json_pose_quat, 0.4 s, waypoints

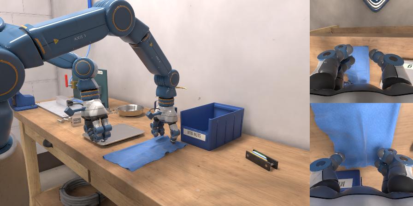R 448 -544 46, 2 2 -100, 79 61 3, 64, tips 0 -45 116, 15 41 117, -15 41 118. L 304 -318 95, -15 -15 -98, 69 69 -21, 30, tips 0 27 116, 15 -26 117, -15 -25 117. Camera -481 -541 385, 97 4 -23, 4 -100 0
{"right": {"position": [0.448, -0.544, 0.046], "rotation": [0.006, 0.440, 0.898, 0.012], "gripper": 0.064, "thumb": [0.000, -0.045, 0.116], "index": [0.015, 0.041, 0.117], "middle": [-0.015, 0.041, 0.118]}, "left": {"position": [0.304, -0.318, 0.095], "rotation": [0.040, -0.380, -0.919, 0.097], "gripper": 0.030, "thumb": [0.000, 0.027, 0.116], "index": [0.015, -0.026, 0.117], "middle": [-0.015, -0.025, 0.117]}}

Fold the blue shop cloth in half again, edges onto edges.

{"right": {"position": [0.439, -0.535, 0.063], "rotation": [0.003, 0.333, 0.943, 0.012], "gripper": 0.051, "thumb": [0.000, -0.040, 0.115], "index": [0.015, 0.037, 0.117], "middle": [-0.015, 0.036, 0.117]}}
